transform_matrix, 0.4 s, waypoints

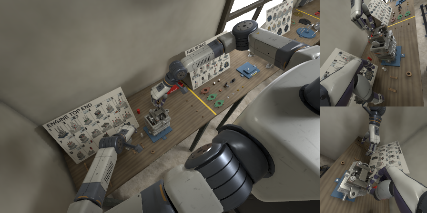R 486 71 225, 0 0 -100, 17 98 0, 1, tips 23 36 124, 21 60 125, 7 44 74, -10 40 66, -21 39 60. L 417 297 170, 0 0 -100, -67 74 0, 81, tips 15 2 124, 24 -95 125, 6 -95 125, -10 -40 66, -22 -39 59. Base. Camera 88 344 950, 44 -31 -84, -58 -82 0
right matrix: -0.985 0.175 0.003 0.486 0.175 0.985 -0.004 0.071 -0.004 -0.003 -1.000 0.225; gripper: 0.001; thumb: 0.023 0.036 0.124; index: 0.021 0.060 0.125; middle: 0.007 0.044 0.074; ring: -0.010 0.040 0.066; little: -0.021 0.039 0.060
left matrix: -0.742 -0.671 0.001 0.417 -0.671 0.742 0.005 0.297 -0.004 0.003 -1.000 0.170; gripper: 0.081; thumb: 0.015 0.002 0.124; index: 0.024 -0.095 0.125; middle: 0.006 -0.095 0.125; ring: -0.010 -0.040 0.066; little: -0.022 -0.039 0.059
base: 0.000 0.000 0.000

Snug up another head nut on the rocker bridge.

right matrix: -0.985 0.175 0.003 0.486 0.175 0.985 -0.003 0.071 -0.004 -0.002 -1.000 0.225; gripper: 0.000; thumb: 0.026 0.065 0.111; index: 0.021 0.046 0.120; ring: -0.010 0.040 0.065
left matrix: -0.742 -0.671 0.001 0.417 -0.671 0.742 0.004 0.297 -0.004 0.003 -1.000 0.169; gripper: 0.082; thumb: 0.015 0.002 0.125; ring: -0.010 -0.040 0.065; little: -0.021 -0.039 0.060
